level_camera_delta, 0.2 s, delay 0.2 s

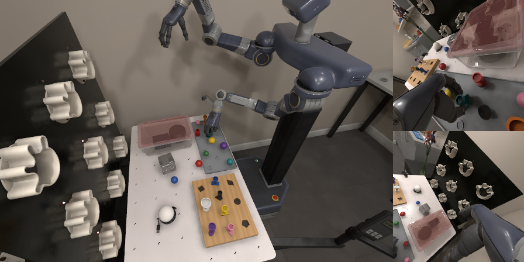R -101 311 898, 0 100 0, -75 0 -66, 96, tips 15 -12 123, 21 106 124, 4 106 125, -13 107 122, -28 104 102. L 56 833 832, 0 100 0, 50 0 86, 22, tips 15 -28 124, 24 -66 125, 6 -64 125, -10 -40 65, -21 -39 59. Base. Camera 881, -2 70 71, 100 3 0

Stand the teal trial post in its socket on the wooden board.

R500500500t500500500 L502459490500503500483t500496500i500502500m500503499r500500496l501499496 B500500500
